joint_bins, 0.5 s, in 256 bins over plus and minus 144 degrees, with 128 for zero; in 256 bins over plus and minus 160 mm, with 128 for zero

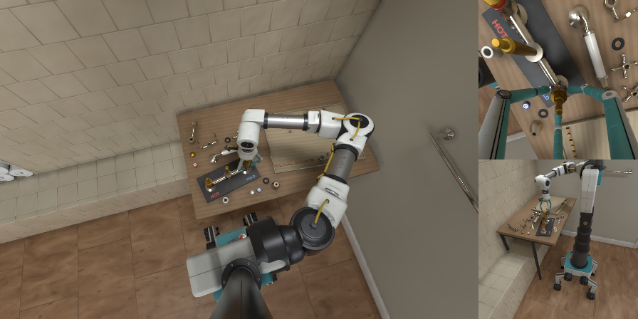R joints 80 54 -92 119 -102 84 -63, 394 -164 861, 0 0 -100, 62 -79 0, 39, tips 0 -26 200, 22 13 199, -23 13 200. Torso joints 365. Base. Camera 56 -25 1864, 34 -10 -93, -30 -95 0

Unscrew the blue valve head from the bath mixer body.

126 128 131 128 127 129 181 57 128 128 128 128 128 128 128 128 128 129 128 128 128
